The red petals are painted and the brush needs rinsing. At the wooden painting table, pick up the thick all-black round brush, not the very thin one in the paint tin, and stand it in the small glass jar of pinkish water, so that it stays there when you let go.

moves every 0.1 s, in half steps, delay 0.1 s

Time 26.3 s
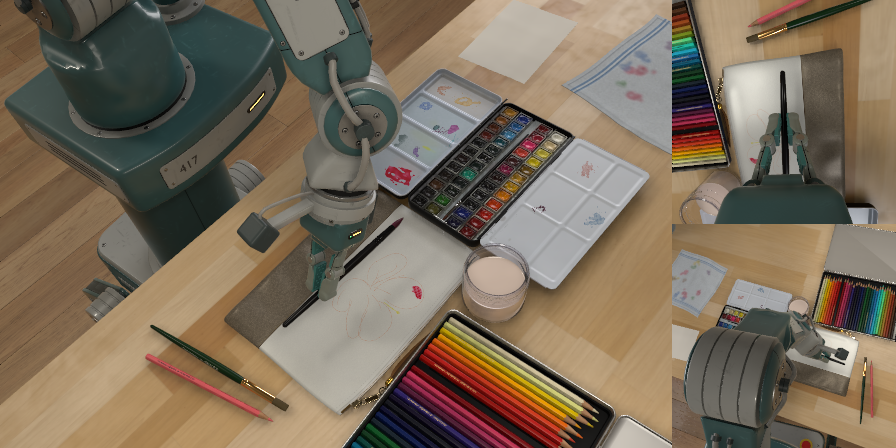C554 R479641332474590467429505570006

hold
R502488497492496502500
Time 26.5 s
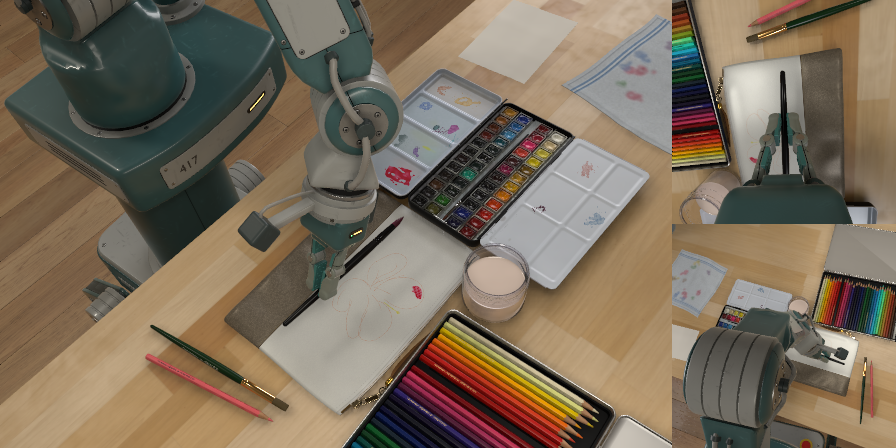C554 R479642332473590467429505570006

R509480493485490505500
R518468490479486508500
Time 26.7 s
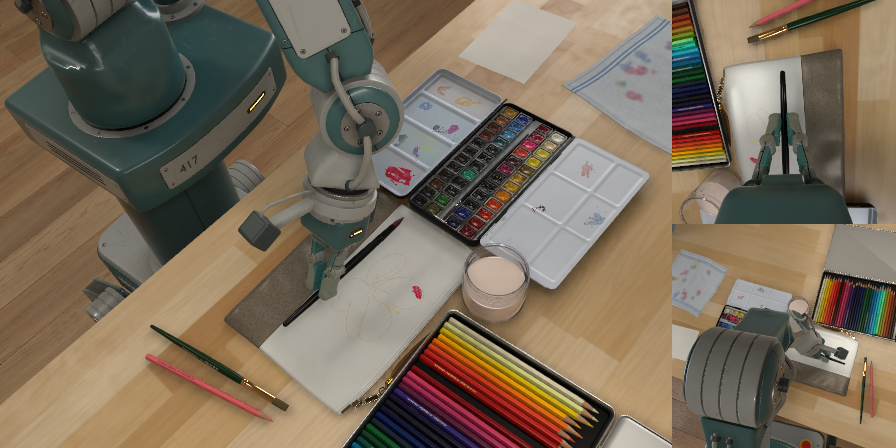C554 R479641332473590464428506569006

R528460484475484511500
R537454480472482511500
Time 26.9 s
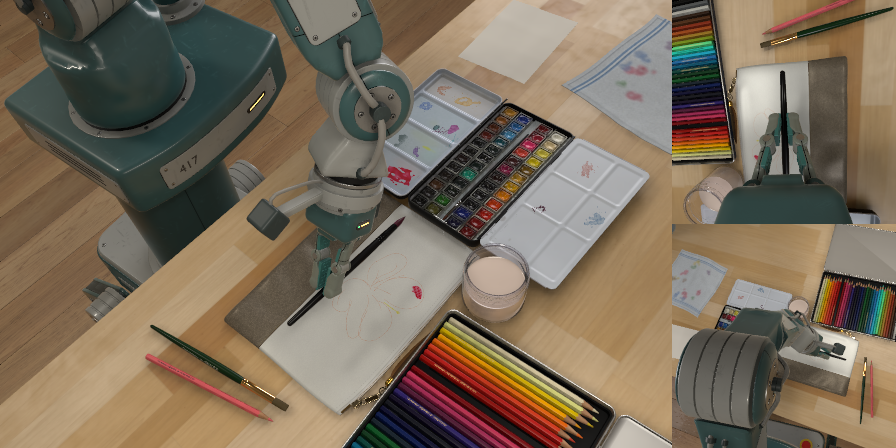C554 R481638330473586457425509565006

R544452477470480512500
R549450476470480512500
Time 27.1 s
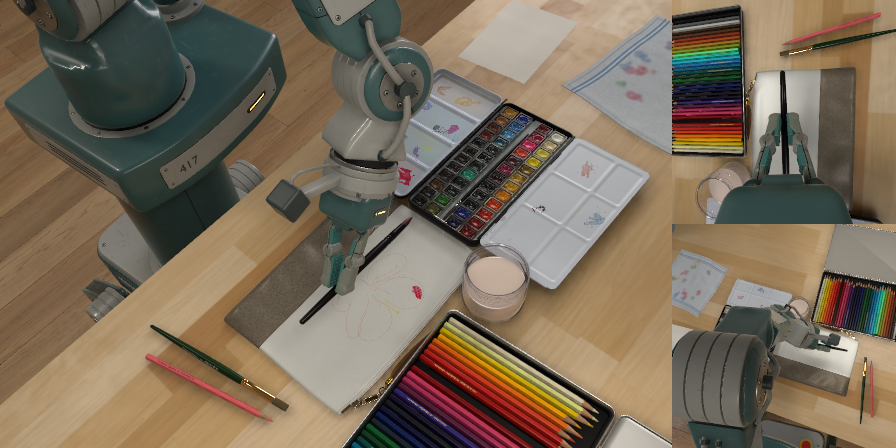C554 R486633328472580447420512559006

R552450475471480513500
R552452475471480513500
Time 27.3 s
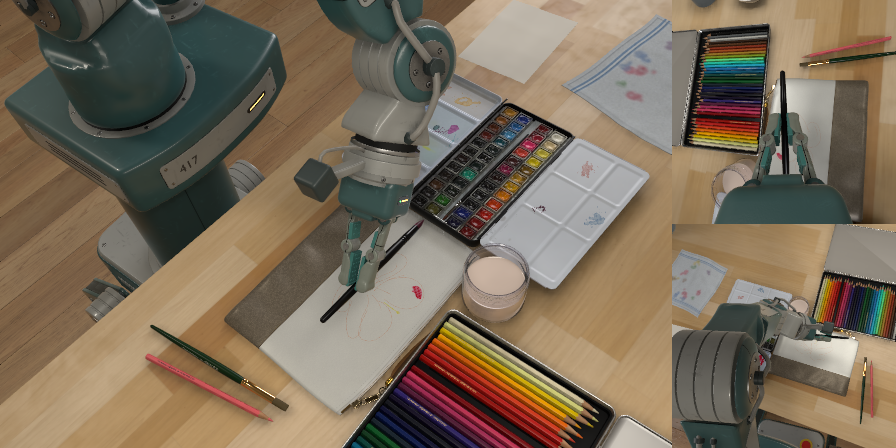C554 R491628326473572436415514551006

R553452473471482510500
R554456472471482510500
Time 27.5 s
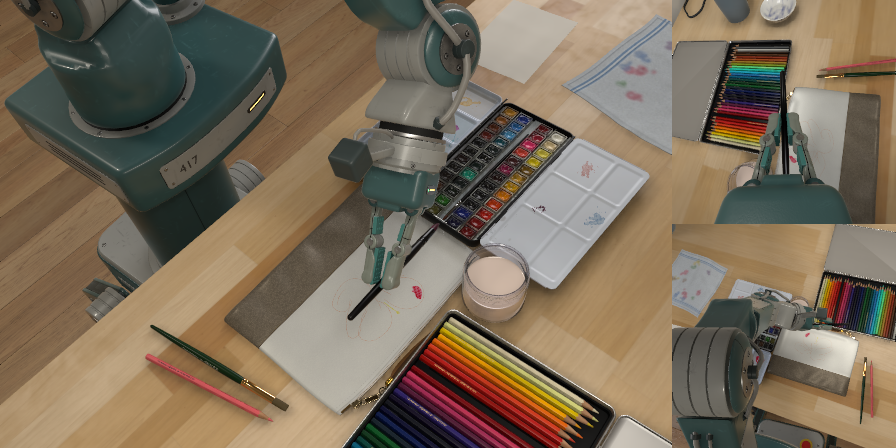C554 R497623323474563427411514543006

R553460473471480513500
R549466476471480513500
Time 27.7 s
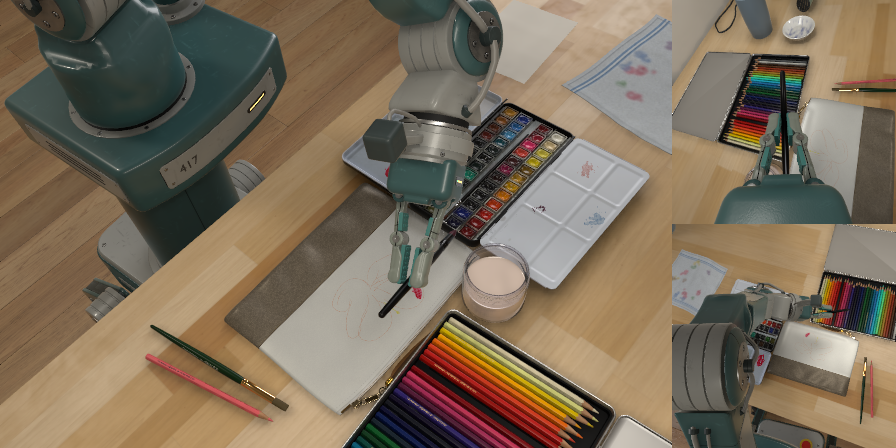C554 R503619320477554419408515536006

R546472478472480511500
R536482482473482510500
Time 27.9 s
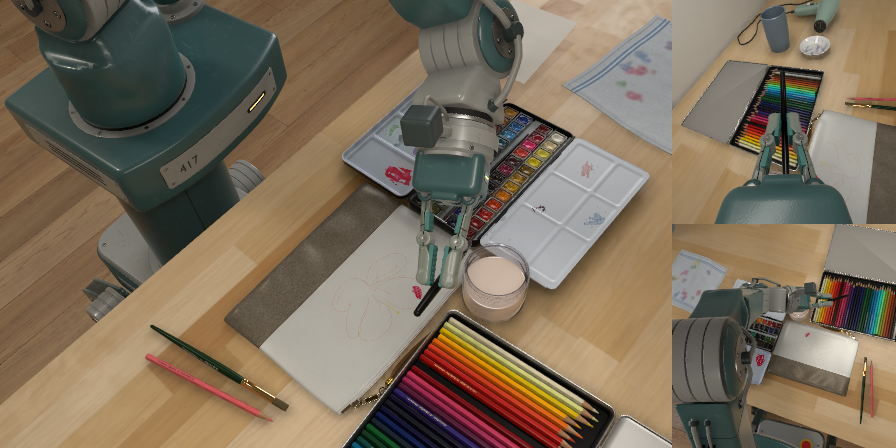C554 R509615317481544412405513528006

R527488486477486507500
R518492490483490506500
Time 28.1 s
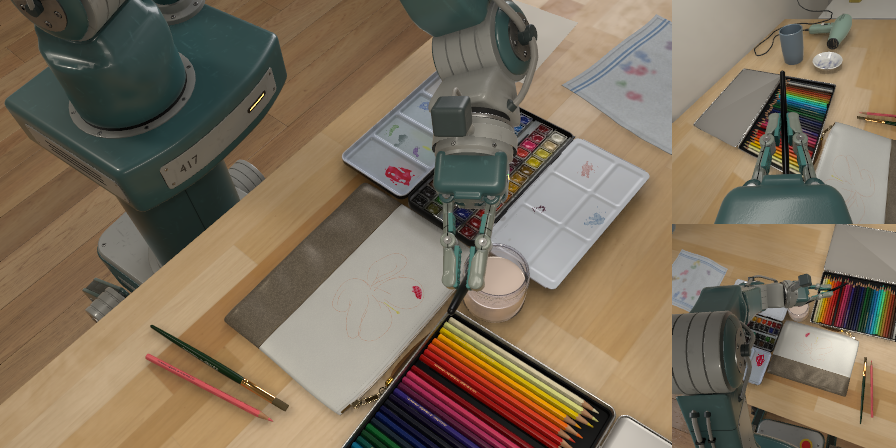C554 R513613315485535407403512520006

R511496493488492505500
hold
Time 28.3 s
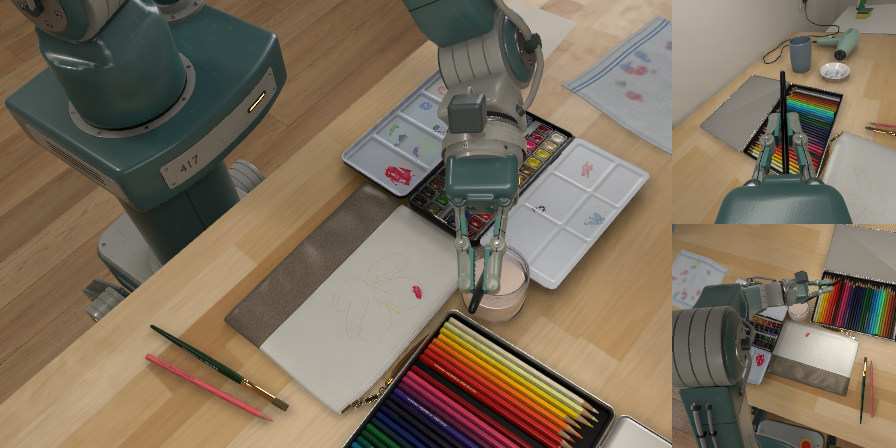C554 R515613314488529405402511516006

R500498500
hold
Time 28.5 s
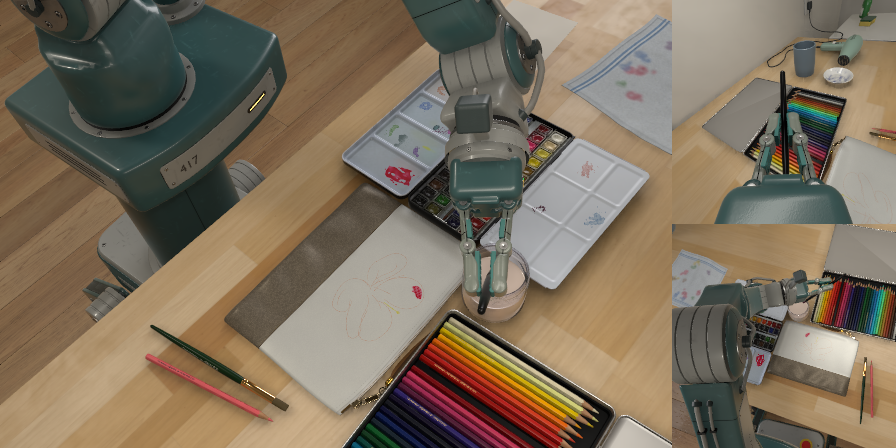C554 R517613314490525404401510513006

hold
R499514509
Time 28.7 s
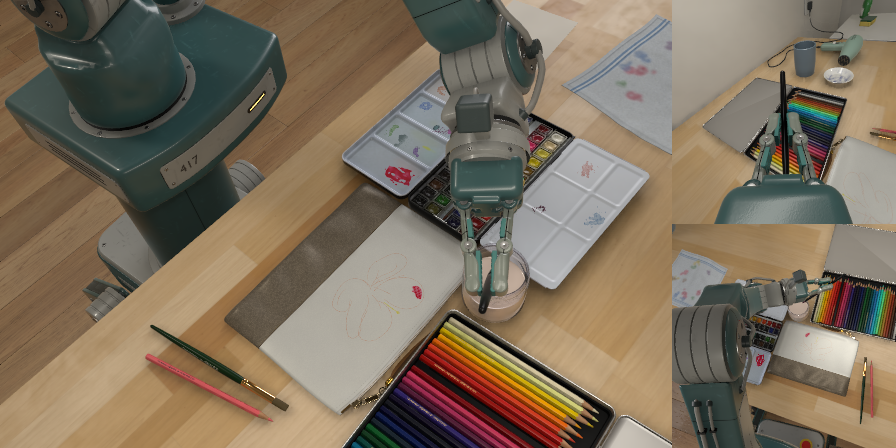C554 R517613314490525404401510513006

R503532518
R506546525
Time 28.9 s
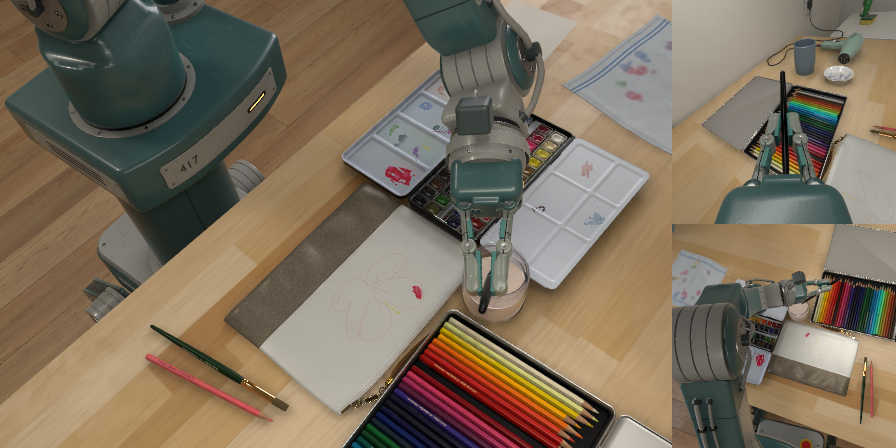C554 R517614314490525404401510513006

R505552526
R505548524
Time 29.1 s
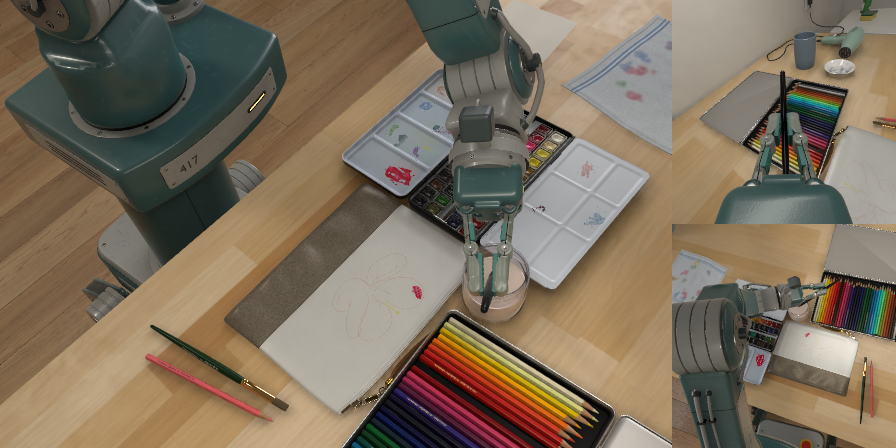C554 R518619317490525404401510513006

R503538518
R500524512
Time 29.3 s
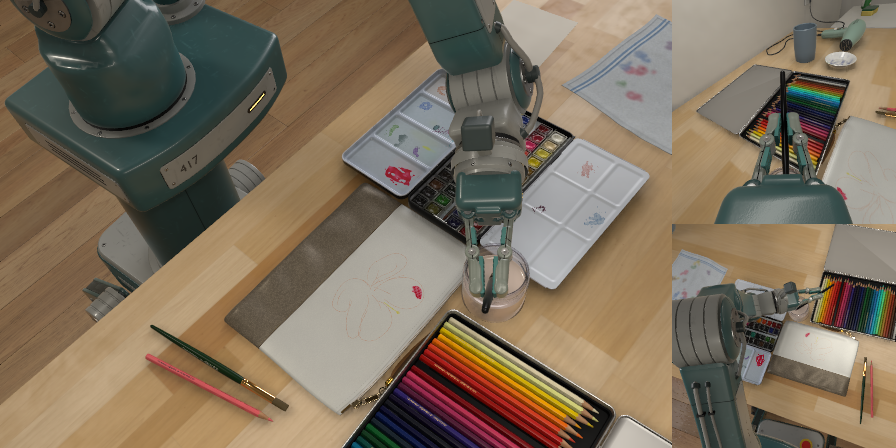C554 R519626320490525404401510513006

R499514509
R500506504
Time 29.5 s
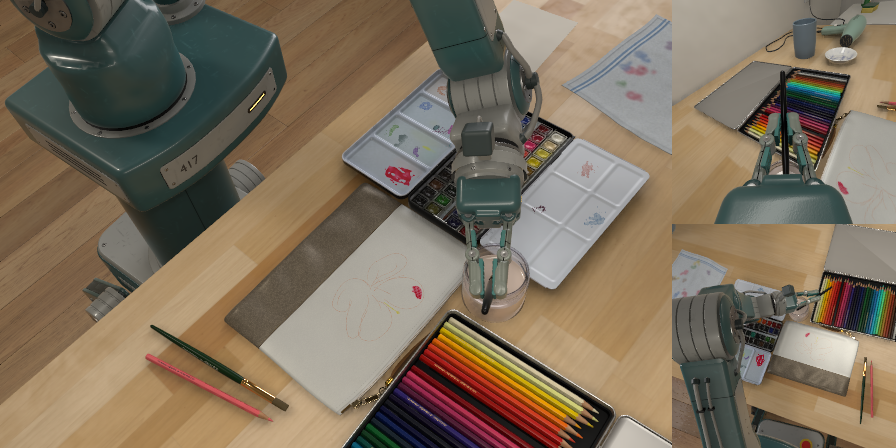C554 R519628322490525404401510513006

hold
hold
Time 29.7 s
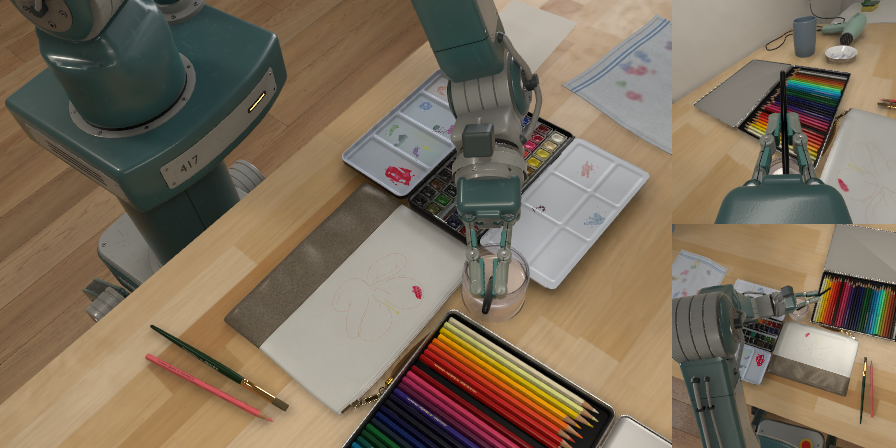C554 R519629322490525404401510513006

hold
R496496500500500500522
hold
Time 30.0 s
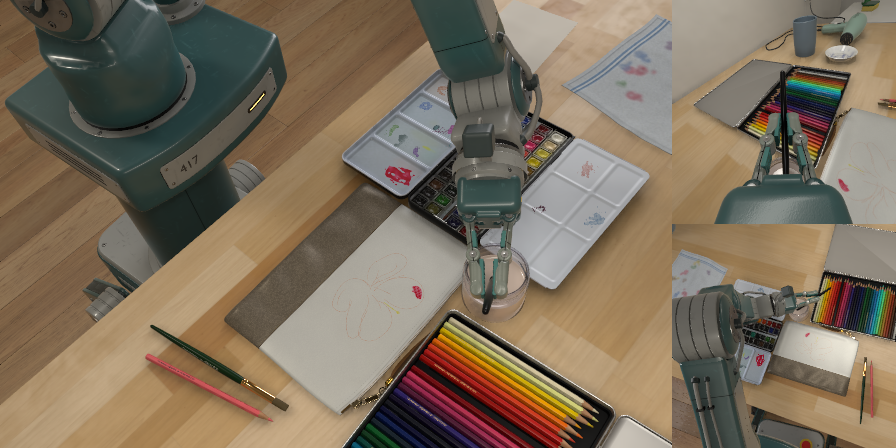C554 R519629322490525404401510513006

hold
R498498499
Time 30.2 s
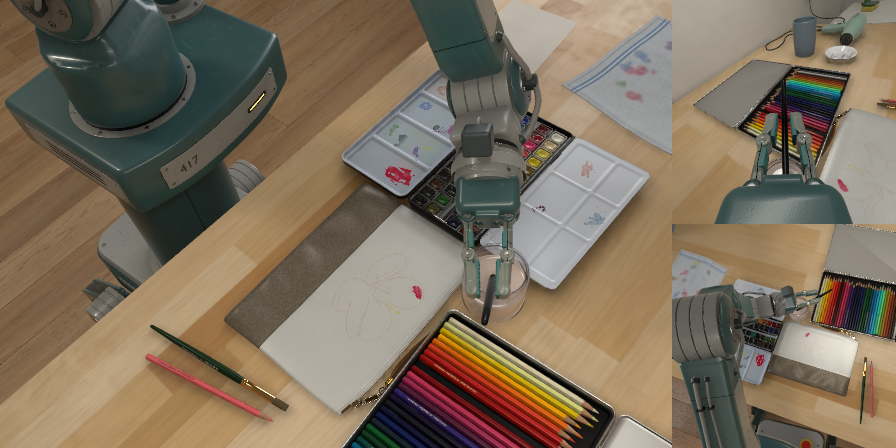C554 R519629322490525404401510513020

hold
hold
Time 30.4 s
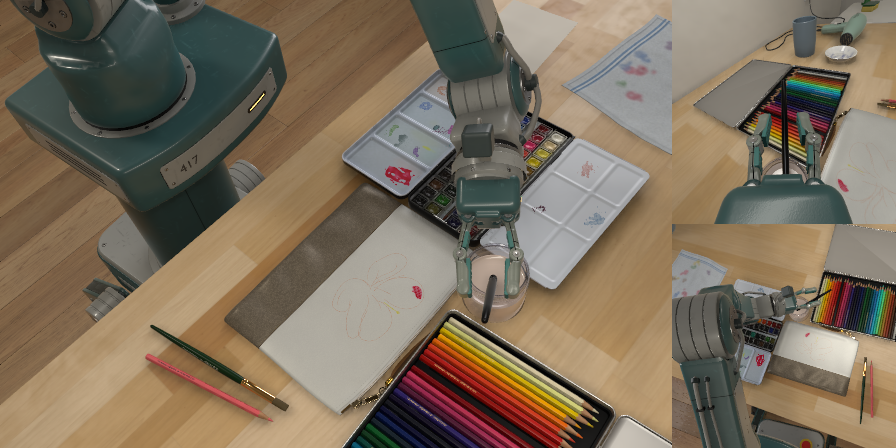C554 R519629322490525404401510513028

R499492506500500500514
R499482518
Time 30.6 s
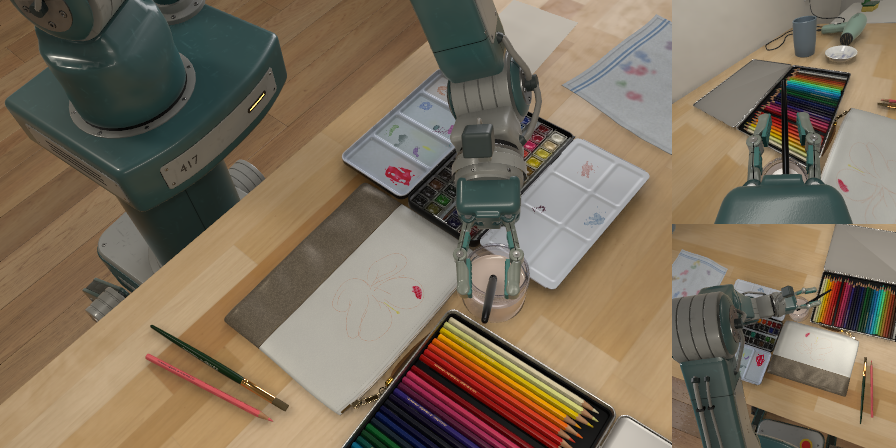C554 R519629322490525404401510513030

R499466532501500498535
R500450547
